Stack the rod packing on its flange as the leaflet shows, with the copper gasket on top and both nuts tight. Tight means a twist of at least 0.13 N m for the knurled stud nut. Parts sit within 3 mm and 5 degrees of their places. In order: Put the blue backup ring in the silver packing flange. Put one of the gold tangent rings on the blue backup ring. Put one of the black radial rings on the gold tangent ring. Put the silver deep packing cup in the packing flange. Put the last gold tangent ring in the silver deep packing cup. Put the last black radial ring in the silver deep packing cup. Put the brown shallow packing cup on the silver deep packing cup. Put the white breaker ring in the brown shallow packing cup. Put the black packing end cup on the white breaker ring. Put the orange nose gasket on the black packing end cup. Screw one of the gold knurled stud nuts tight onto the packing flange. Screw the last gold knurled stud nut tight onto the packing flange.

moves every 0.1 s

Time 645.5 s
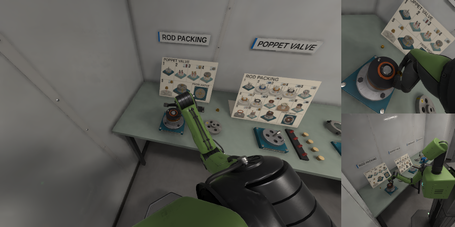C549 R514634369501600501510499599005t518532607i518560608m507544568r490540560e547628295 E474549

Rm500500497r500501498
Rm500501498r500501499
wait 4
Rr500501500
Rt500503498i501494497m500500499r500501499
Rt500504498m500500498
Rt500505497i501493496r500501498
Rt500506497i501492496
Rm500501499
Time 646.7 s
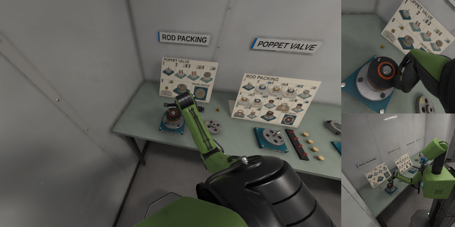C549 R514634369501600501510499599006t518532607i518560608m507544564r490543556e548628295 E474549

Rt501507496i502491495
Rt500507497i501493497m500500501r500500501
Rt500500499i500502499m500499502r500499502
Rt500497500i500505500m500499503
Rt497498500i503504500m500499503r500499502
Rt493499500i507501500m500500503r500500502
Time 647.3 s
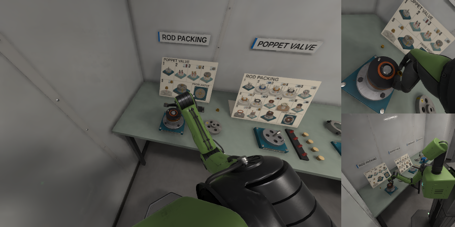C549 R514634369501600501511499599009t517530606i519564608m507544566r490542558e547628294 E474549

Rt490502500i510497500r500500502
Rt490502500i508496500m500500502r500500502
Rt495504500i503495500
Rt502508499i497492498
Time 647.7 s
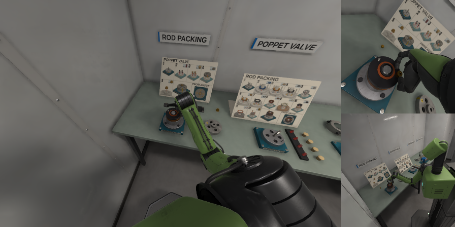C549 R514634369501600501511499599005t506532607i529560608m507544569r490542560e548628295 E474549

Rt507511497i494490496m500500501r500500501
Rt509509497
hold
hold
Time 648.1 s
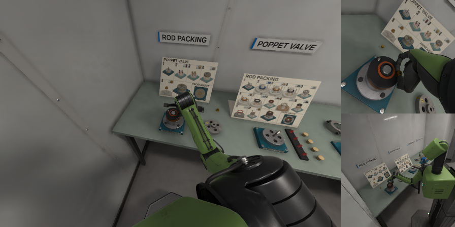C549 R514634369501600501511499599001t509534607i526556608m507544569r490542561e547628295 E474549

Rt508508496i496494496
Rm500500501
Rt509508495i495494496
Rt508509495
